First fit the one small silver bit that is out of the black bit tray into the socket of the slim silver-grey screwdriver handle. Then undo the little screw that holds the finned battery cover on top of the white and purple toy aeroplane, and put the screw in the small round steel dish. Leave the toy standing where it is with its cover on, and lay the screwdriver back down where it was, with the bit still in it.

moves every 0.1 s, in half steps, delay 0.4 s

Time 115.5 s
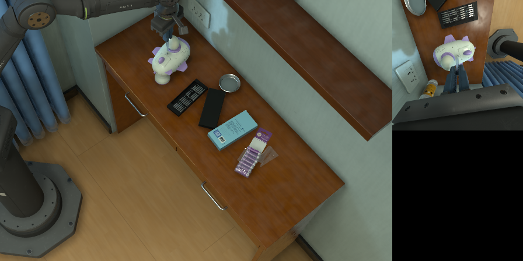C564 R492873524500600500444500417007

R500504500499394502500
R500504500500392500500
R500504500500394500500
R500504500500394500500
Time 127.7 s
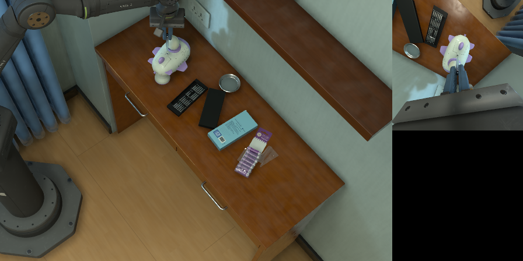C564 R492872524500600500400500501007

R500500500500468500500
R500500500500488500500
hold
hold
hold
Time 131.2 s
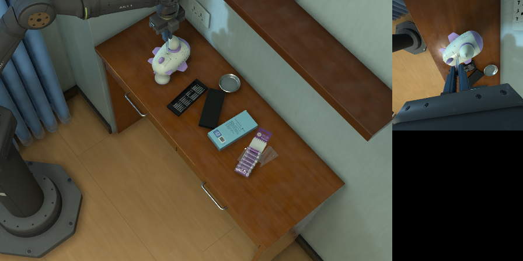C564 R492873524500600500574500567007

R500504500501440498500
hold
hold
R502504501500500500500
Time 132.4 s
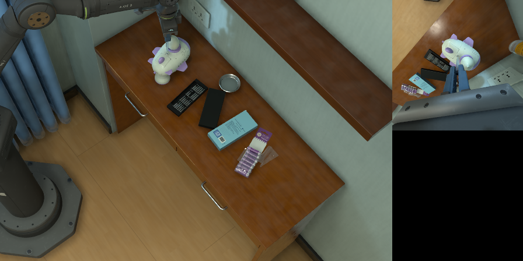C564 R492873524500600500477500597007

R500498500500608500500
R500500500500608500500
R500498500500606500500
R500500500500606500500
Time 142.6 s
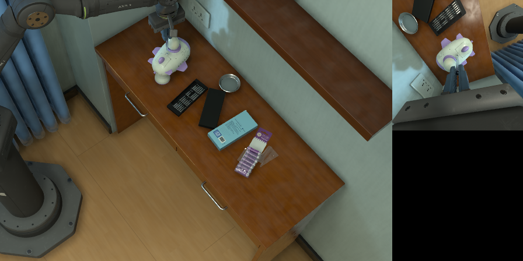C564 R492872524500600500413500451007

hold
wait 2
R500502500
R500506500
R500508500
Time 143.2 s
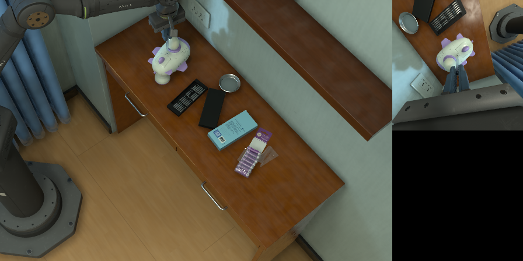C564 R492872524500600500413500451007

R500506500500498500500
R500504500500492500500
R500504500500480500500
R500504500500446500500
R500504500500412500500
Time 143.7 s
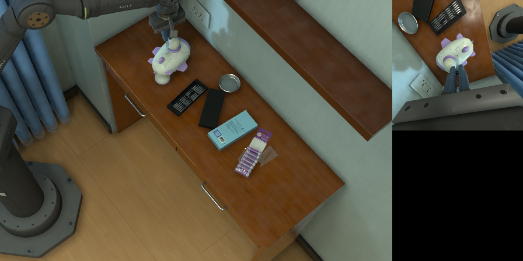C564 R492873524500600500413500451007

R500504500500396500500
R500504500499394502500
R500504500499394502500
R500504500500394500500
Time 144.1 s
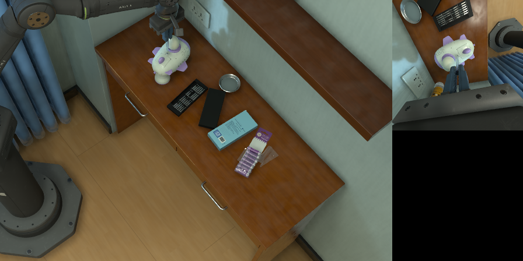C564 R492873524500600500431500428007

R498504499500396500500
R500504500500394500500
R500504500500392500500
R500504500500392500500
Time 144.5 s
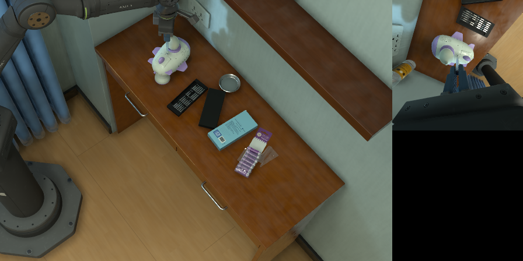C564 R492873524500600500502500400007

R500504500500392500500
R500504500500394500500
R500504500500394500500
R500504500500396500500
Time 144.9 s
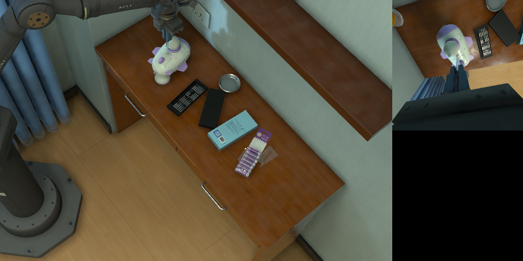C564 R492873524500600500573500431007

R500504500500394500500
R500504500500396500500
R500504500500392500500
R500504500500394500500
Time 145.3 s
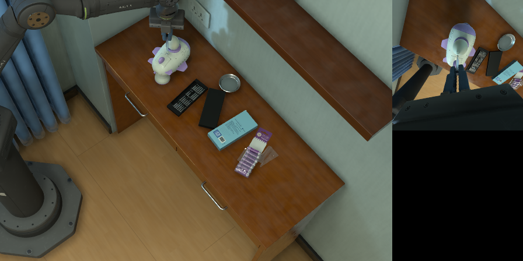C564 R492873524500600500600500504007

R500504500500392500500
R500504500500392500500
R500504500500394500500
R500504500500402500500
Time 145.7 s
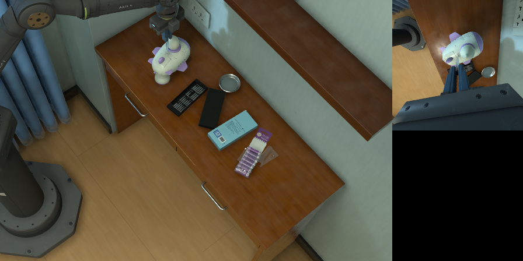C564 R492873524500600500568500573007

R500504500500438500500
hold
hold
hold
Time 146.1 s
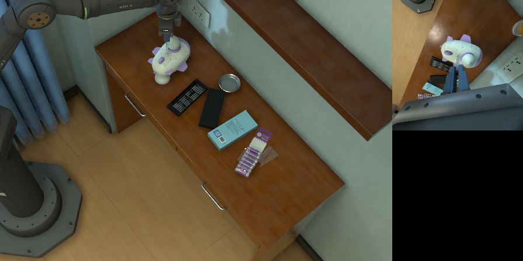C564 R492873524500600500496500600007

R500498500
R500494500500508500500
R500492500500544500500
R502496501500584500500
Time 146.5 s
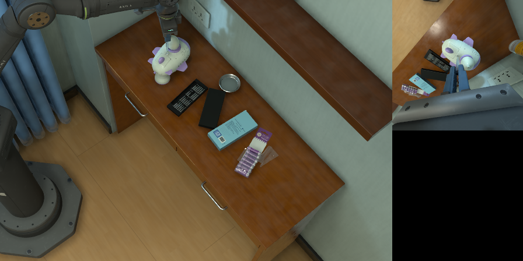C564 R492873524500600500478500597007

R502498501500606500500
R500500500500608500500
R500500500498606499500
R500500500498606499500
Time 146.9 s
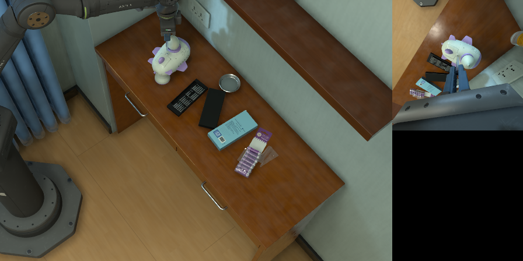C564 R492872524500600500499500600007

R499500502500606500500
R500498500500608500500
R500500500500608500500
R500500500500608500500
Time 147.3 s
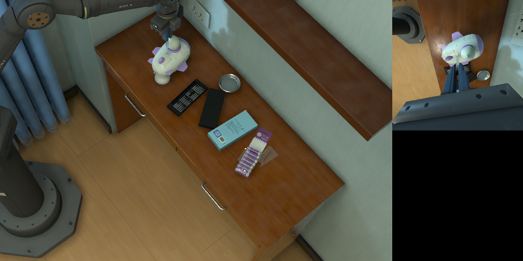C564 R492872524500600500571500570007

R500500500500610500500
R500500500500608500500
R500500500500608500500
R500500500500608500500
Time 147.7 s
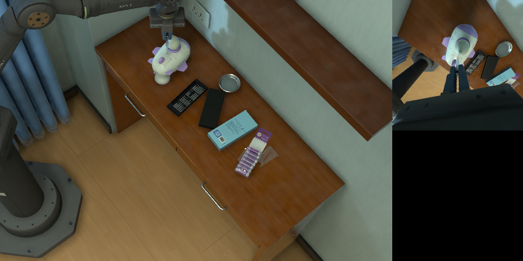C564 R492872524500600500600500498007

R500500500500606500500
R500500500500608500500
R500500500500606500500
R500500500500608500500
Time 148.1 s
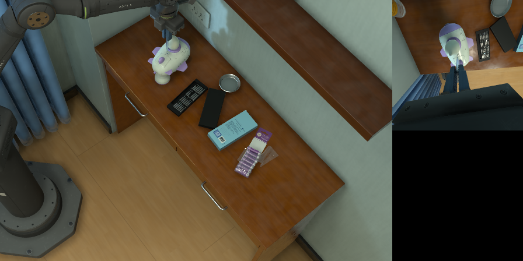C564 R492872524500600500567500426007

R500500500500606500500
R500500500500606500500
R500500500500610500500
R500500500500608500500
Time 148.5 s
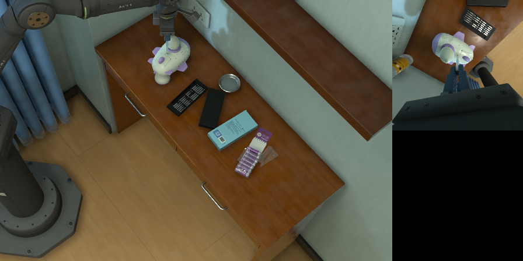C564 R492872524500600500493500400007

R500500500500606500500
R500498500500602500500
R500498500500564500500
R500500500500524500500
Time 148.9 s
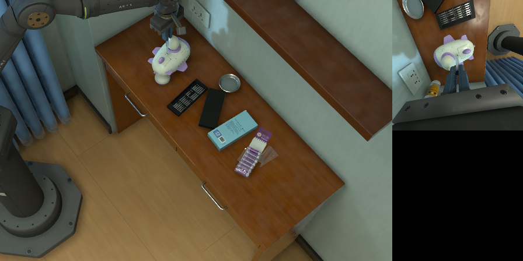C564 R492872524500600500424500435007

hold
hold
hold
R500502500
